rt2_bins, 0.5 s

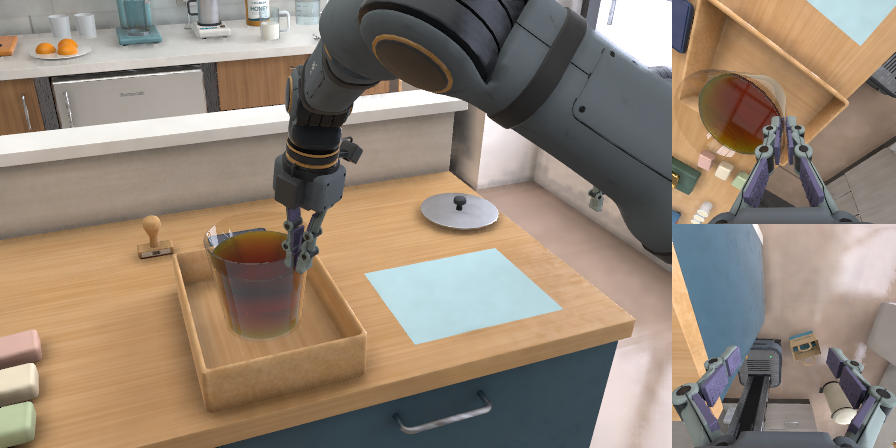R 642 -215 954, 0 0 -100, 0 -100 0, 106. L 506 458 1058, 13 9 -99, -81 -57 -16, 5. Camera -190 655 1503, 83 -30 -48, -34 -94 0

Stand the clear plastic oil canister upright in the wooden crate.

0 128 128 128 128 128 128 0 129 129 122 128 128 128 254
